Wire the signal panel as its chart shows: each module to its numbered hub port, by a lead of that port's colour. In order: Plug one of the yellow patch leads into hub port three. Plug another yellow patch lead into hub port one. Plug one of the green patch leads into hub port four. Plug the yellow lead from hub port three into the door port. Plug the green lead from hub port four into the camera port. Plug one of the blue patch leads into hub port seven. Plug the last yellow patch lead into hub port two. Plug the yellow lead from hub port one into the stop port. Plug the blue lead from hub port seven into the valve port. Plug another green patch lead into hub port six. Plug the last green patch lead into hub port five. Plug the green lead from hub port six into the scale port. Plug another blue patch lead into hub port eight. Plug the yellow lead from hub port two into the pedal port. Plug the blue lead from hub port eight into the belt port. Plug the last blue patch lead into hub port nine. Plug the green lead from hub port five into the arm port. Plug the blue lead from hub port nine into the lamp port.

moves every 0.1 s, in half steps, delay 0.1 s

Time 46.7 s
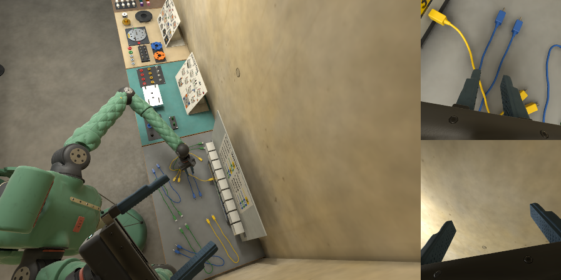C562 R500586268576500565560536429110e478708232 L500883380525586456413500451031e390805481

L446494511500564502500
L446494509500564502500
L446496509500564500500
L446496511502564500500
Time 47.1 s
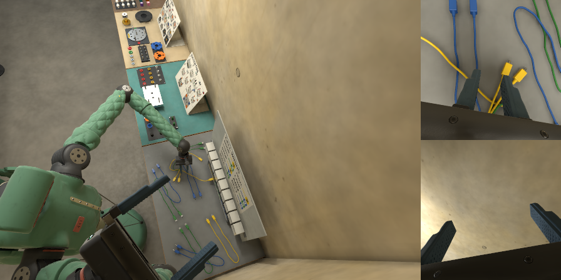C562 R500586268576500565560536429110e478708232 L489883383503586449400500495031e388802482

L445506505502560500500
L450524494500550500500e524518487
L459538484500536500500
L474536481502518500500
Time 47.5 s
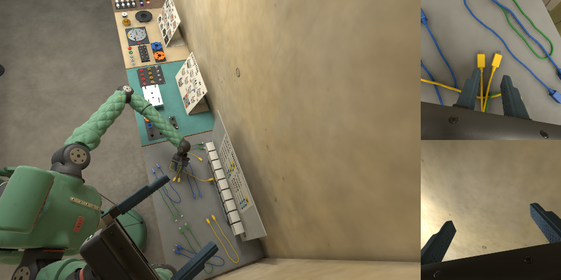C562 R500586268576500565560536429110e478708232 L479885384482586453407501537031e390803481

L485526484
hold
L497500497500500500500
hold
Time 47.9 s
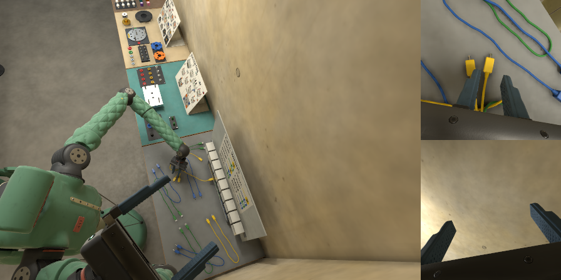C562 R500586268576500565560536429110e478708232 L475891381478587455410500544031e391806480

hold
L497512489500498500493
L496526483
L493538478
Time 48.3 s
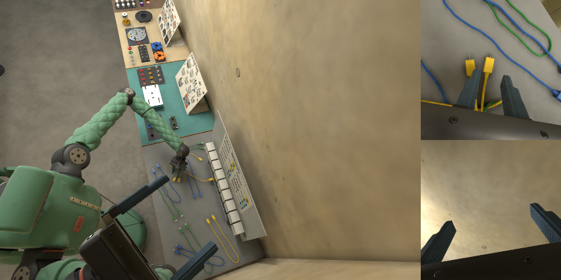C562 R500586268576500565560536429110e478708232 L475892381478587455410500544031e392807480

L491536477
L489534479500498498500
L492526484
L494512490
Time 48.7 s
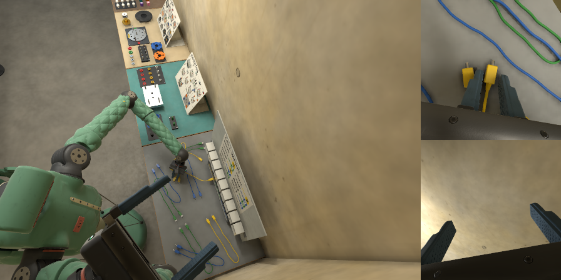C562 R501586268576500565560536429110e478708232 L474900376479587455410500543024e393812478

hold
hold
L498496500500500500476
hold
L499498498
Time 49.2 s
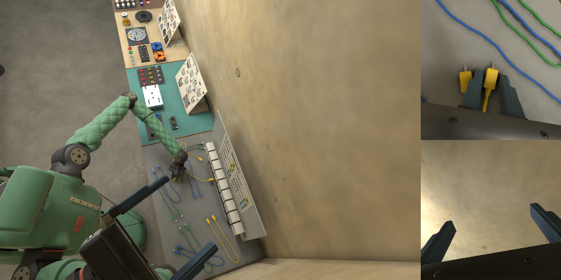C562 R500586268576500565560536429110e478708232 L473902375479587455410501543024e393813477

hold
hold
hold
L498496500
L502490509
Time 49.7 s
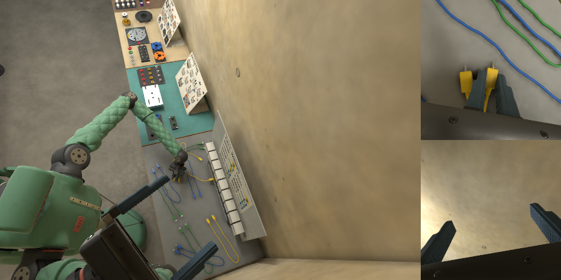C562 R500586268576500565560536429110e478708232 L473902375479587454410501543015e393813477

L508480518
L517464533
L521452542
L521442542500498500500
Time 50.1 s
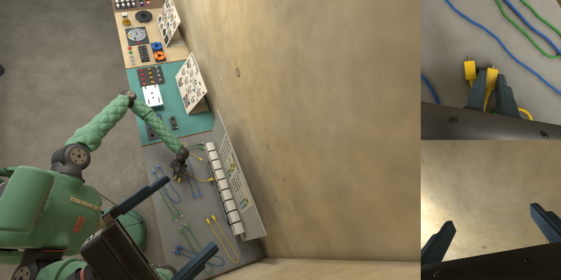C562 R500586268576500565560536429110e478708232 L476897381479587455410501543015e392810478

L516438535
L511448521500498500500
L505464512502498500500
L501480504
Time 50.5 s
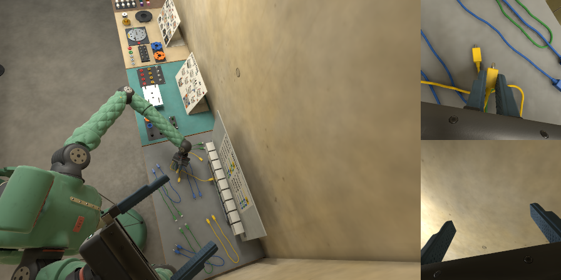C562 R500586268576500565560536429110e478708232 L479887387480587454409501541015e390804481

hold
hold
hold
L505496497500488500500
L511492497500476500500
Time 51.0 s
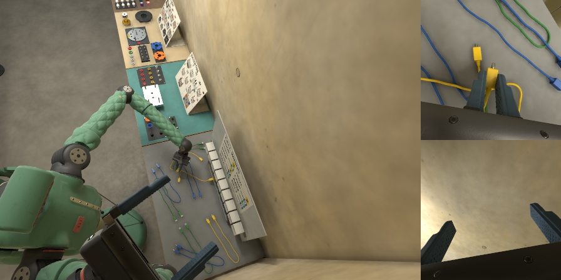C562 R500586268576500565560536429110e478708232 L480885388480587455409500541015e390803481

L521490499500460500500e495490505
L529488501500450498500
L535488500500442498500
L535490498500438500500
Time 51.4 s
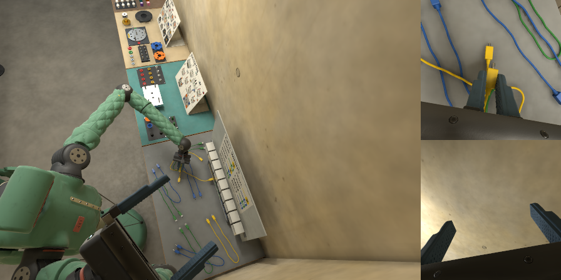C562 R500586268576500565560536429110e478708232 L484884388492587451401500517015e387800483

L533492500500438500500
L534492502500438498500
L537492501500436498500
L535492498500438500500
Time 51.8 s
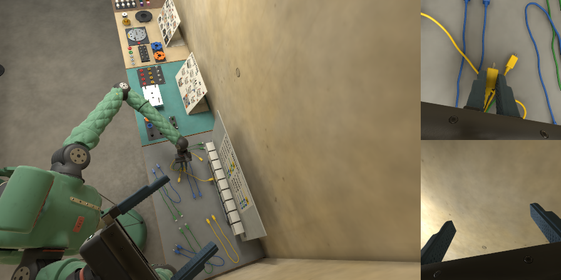C562 R500586268576500565560536429110e478708232 L492883388514587452404500472015e384799484

L533494500500438500500
L535496500500438498500
L535496500500436498500
L534496502500436500500
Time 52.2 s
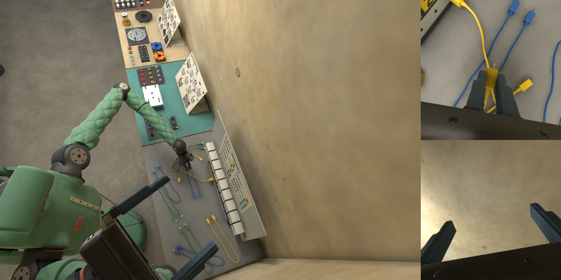C562 R500586268576500565560536429110e478708232 L499882389533587463426500433015e385800483

L533498502500438500500
L535500500500438500500e534544478
L535500500502436500500e542548473
L535500500502436500500
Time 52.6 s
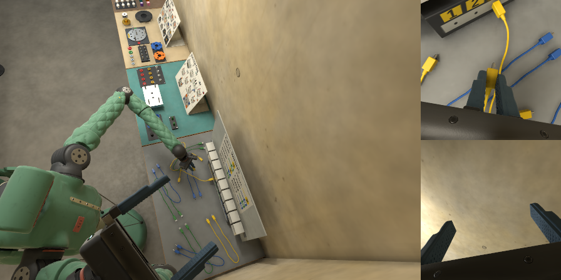C562 R500586268576500565560536429110e478708232 L507883390546587481462500408015e388807481

L533504502500436500500
L534508502500438498500
L534516502502442499500
L536528503502448500500
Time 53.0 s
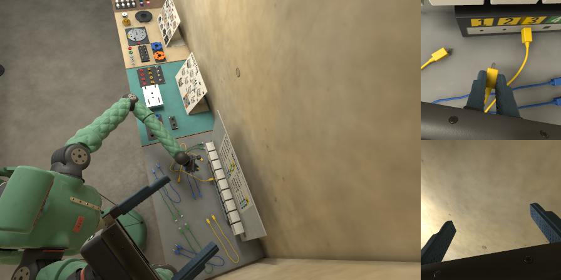C562 R500586268576500565560536429110e478708232 L515884391550587502506500400015e396817475

L534544506500466500500
L531552508
L527536509
L525514506e525512483
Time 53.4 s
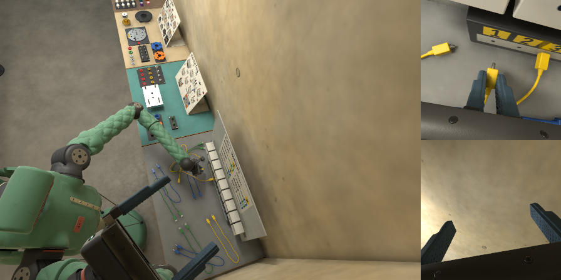C562 R501587268576500565560536429110e478708232 L522893392548587515531500405015e403828467

L516500504
hold
L499496498
hold
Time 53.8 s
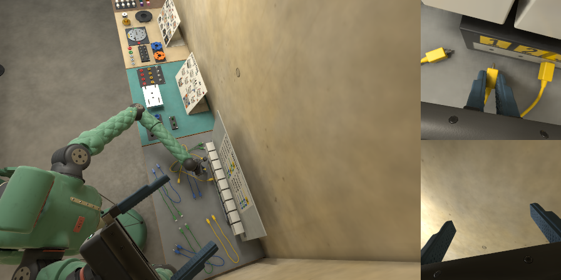C562 R500586268576500565560536429110e478708232 L526895393548587515531500405015e405828466

hold
hold
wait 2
L504496507
L511496513502500500500
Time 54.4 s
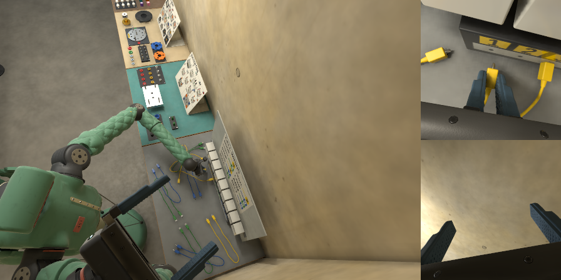C562 R500586268576500565560536429110e478708232 L526895393548587515530500405015e405828466

L515496514
L514496510
L515494508
L516494504
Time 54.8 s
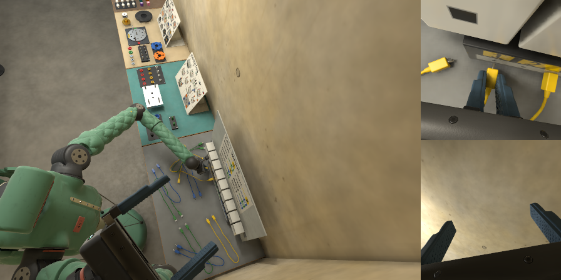C562 R500586268576500565560536429110e478708232 L529895396547587516530501405015e405828466

L516496504
L519498505
hold
hold
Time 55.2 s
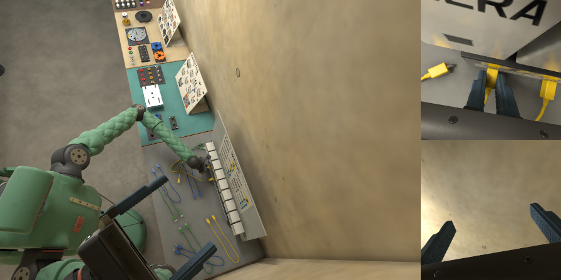C562 R500586268576500565560536429110e478708232 L532895397546587515530501405015e407828465

L504498501
L500498500500500498500
L498498500
L496498499
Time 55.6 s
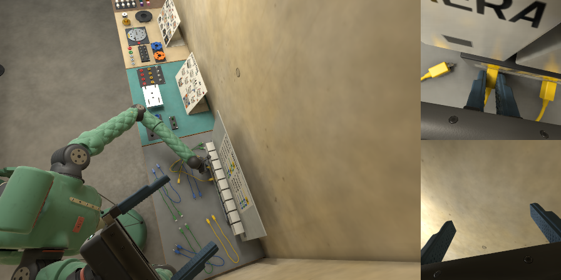C562 R500586268576500565560536429110e478708232 L532895397547587516531501405015e407829465

hold
hold
L497498497500500500516
hold
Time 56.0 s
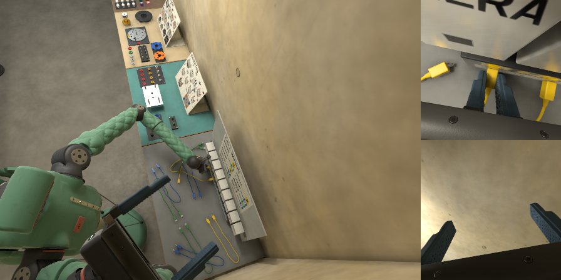C562 R500586268576500565560536429110e478708232 L532895397547587516530501405015e407829465

hold
hold
L493488496
L487474495
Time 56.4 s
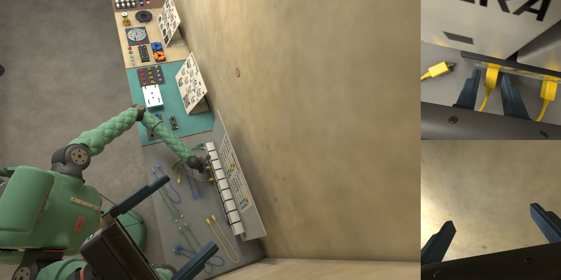C562 R500586268576500565560536429110e478708232 L532895397547587516531501405031e407829465

L477456494
L466440494500498500500
L459444515500492500500e487470519
L461466556500482500500
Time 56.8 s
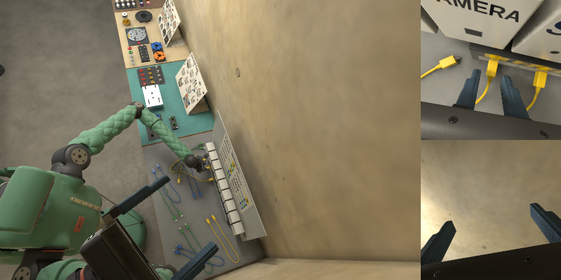C562 R500586268576500565560536429110e478708232 L527886396547587516531500405031e405826468

L464486588500476500500
L463494600500472500500
L463492600500472500500
L463492600500472500500
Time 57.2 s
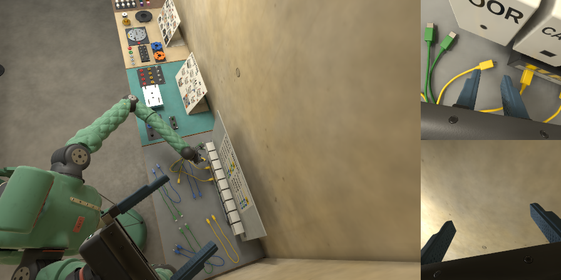C562 R500586268576500565560536429110e478708232 L519884414544587524548500412031e396817475

L463490600500472500500e463460526
L464492596502472500500e468460523
L474502588502476500500
L493526564500484500500
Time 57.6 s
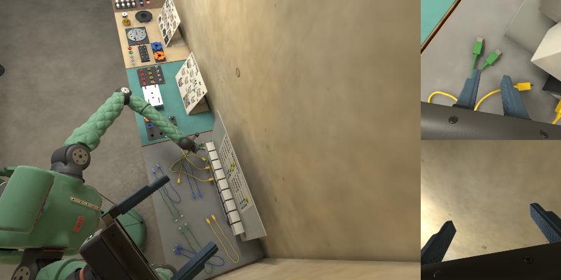C562 R500586268576500565560536429110e478708232 L512883435538587532564500423031e386807481

L507538541
L513536524
L510522511
hold
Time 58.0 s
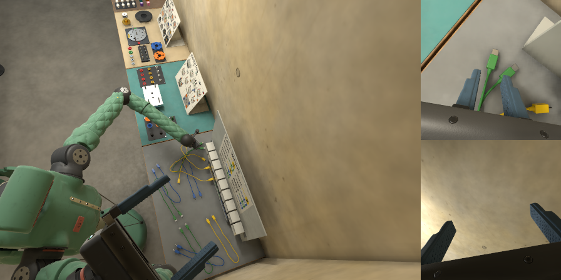C562 R500586268576500565560536429110e478708232 L513890444536587534568500427031e384808481

hold
hold
hold
hold
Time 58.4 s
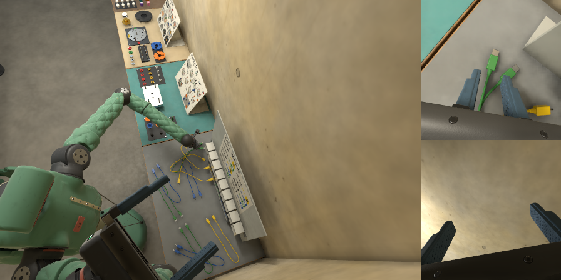C562 R500586268576500565560536429110e478708232 L513891444536587534568500426031e384808481

L500498498
hold
L499496498
hold
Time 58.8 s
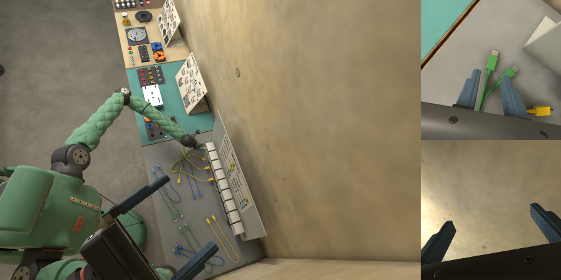C562 R500586268576500565560536429110e478708232 L514891444536587534568500426031e385809481

hold
L503506505500506500493
L510518511500512500500
L517530516500514498500
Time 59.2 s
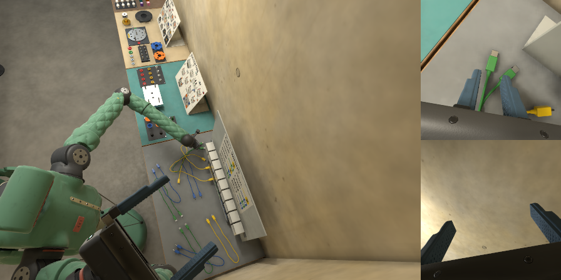C562 R500586268576500565560536429110e478708232 L514892445537587533566500425024e385808481

L519536517500512498500
L515534514
L510526509
L506512501500502500500
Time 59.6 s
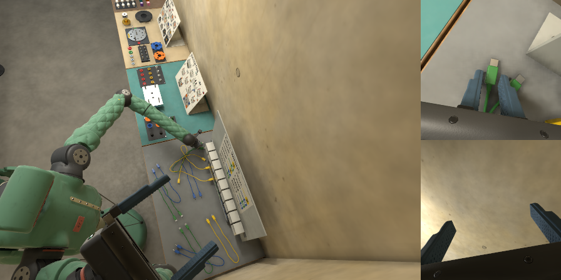C562 R500586268576500565560536429110e478708232 L518900448540587530561500420024e385811480

hold
hold
L496496499502500500476
hold
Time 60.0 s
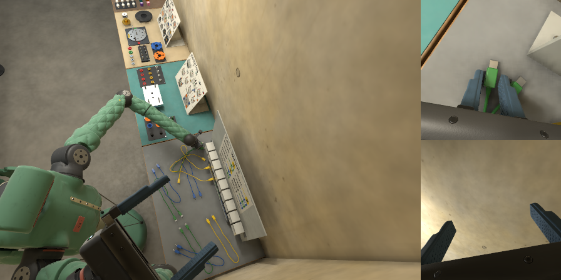C562 R500586268576500565560536429110e478708232 L519901449540587530560500420024e386812479

L499496498
hold
L497494497
L491484494
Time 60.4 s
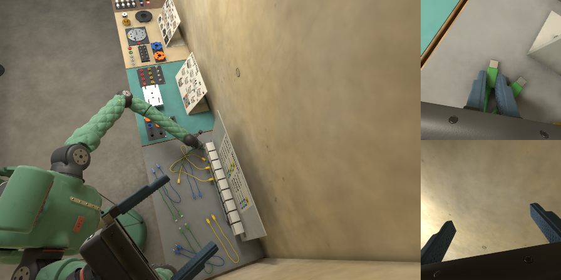C562 R500586268576500565560536429110e478708232 L519901449540587530560501420015e386813479

L484470488
L476452482
L470444478
L474448481
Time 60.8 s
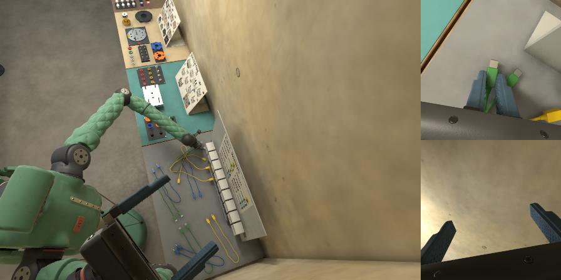C562 R500586268576500565560536429110e478708232 L515895446540587530560501420015e384810481

L481462485
L492478492
hold
hold
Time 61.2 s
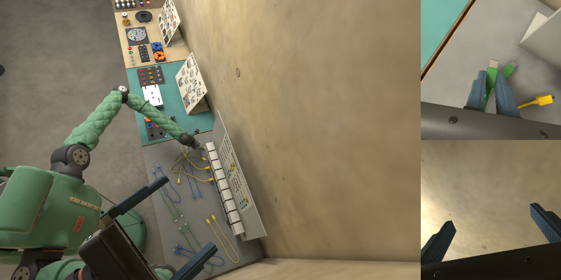C562 R500586268576500565560536429110e478708232 L512888444540587530560501420015e382805483

L497498497
hold
hold
hold
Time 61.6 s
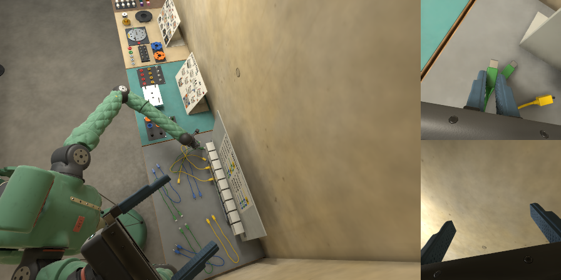C562 R500586268576500565560536429110e478708232 L512889444540587530560501420015e382805483

L496496499
hold
hold
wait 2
L485492486
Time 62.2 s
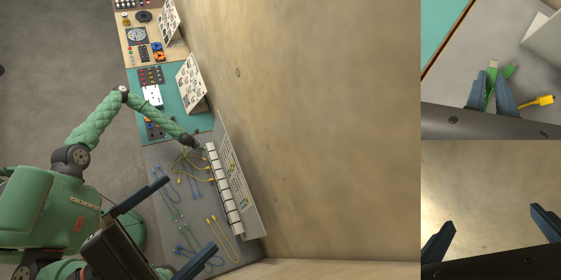C562 R500586268576500565560536429110e478708232 L512889444540587530560501420015e382805483

L470490470500502500500
L452486451500504500500
L438484435500504500500e493490504
L428482425500506500500
